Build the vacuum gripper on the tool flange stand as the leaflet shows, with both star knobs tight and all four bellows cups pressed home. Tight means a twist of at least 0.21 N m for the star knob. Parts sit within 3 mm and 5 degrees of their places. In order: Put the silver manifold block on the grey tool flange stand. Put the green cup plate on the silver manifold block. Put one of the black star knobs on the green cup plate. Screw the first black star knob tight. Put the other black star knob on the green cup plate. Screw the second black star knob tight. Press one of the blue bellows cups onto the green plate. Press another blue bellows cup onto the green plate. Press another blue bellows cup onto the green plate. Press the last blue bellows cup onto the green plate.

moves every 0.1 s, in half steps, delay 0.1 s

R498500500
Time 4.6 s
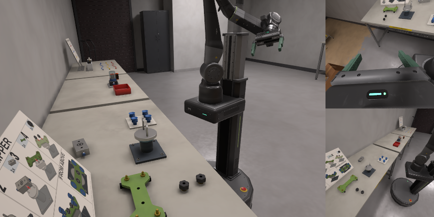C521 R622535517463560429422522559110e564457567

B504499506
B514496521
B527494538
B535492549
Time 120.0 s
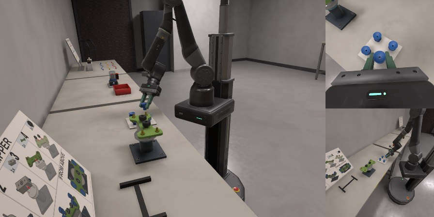C521 R470594517464573442415500553031e521462552

R510418430500492500500
R510430418500492500500
R511440410500492500500
R513448407498492500500
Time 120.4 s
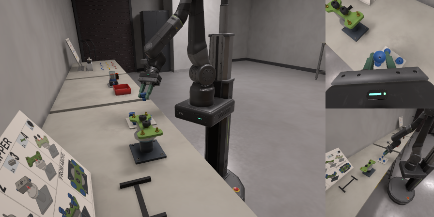C521 R472579500468574441412500547031e542458551

R513456401498490500500
R514462399500490500500
R514470397500492500500
R514474397498492500500
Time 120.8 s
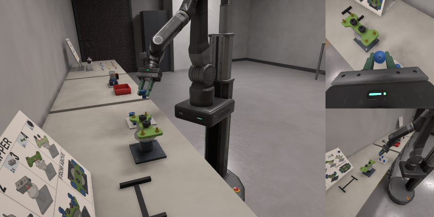C521 R475570477472574439408499540031e544458548

R514480395498492500500
R514484395498490498500
R516490393498490498500
R514494395498492500500
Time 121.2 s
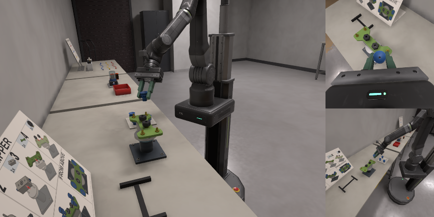C521 R478567453477574436406500534031e540459538

R514502395498492500500
R514510397500492500500
R513520409500494500500
R510530424498496500500
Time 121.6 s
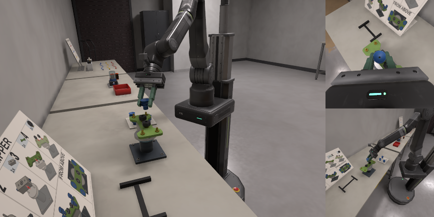C521 R481569430481574435404500528031e536464523

R504532456
R501528486
R500516502
R500504506500500500500
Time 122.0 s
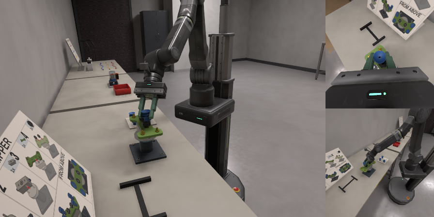C521 R481575424481573434404500527031e534467516

hold
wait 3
R502498504
R502498506
hold
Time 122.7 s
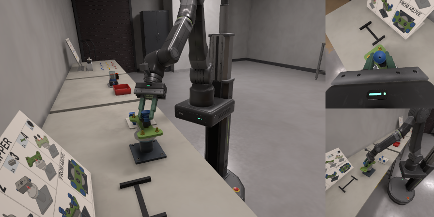C521 R481575425481573435404500527031e534467516

hold
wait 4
R497500490
R493500478
R490500459
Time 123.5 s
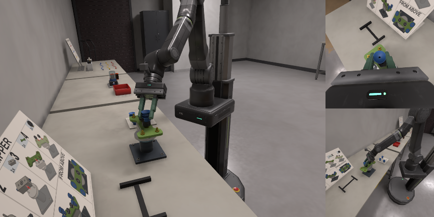C521 R481575423481573435404500527031e533467514

R487500449
R488506459
R493510478
R498512492
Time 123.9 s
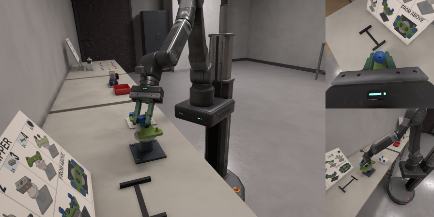C521 R478576414482574435404500527031e531471507

R500512500
R500512502
R500512502
R500514504
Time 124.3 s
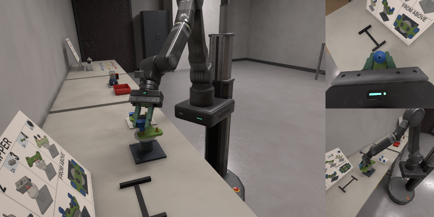C521 R478579413481573434404500527031e530472506

R500518502
R500516502
R500520502
hold
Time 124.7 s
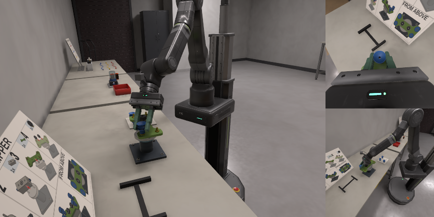C521 R478581413481573434404500527031e529473505

hold
R500514502
R500508502
R500502502
R500498502
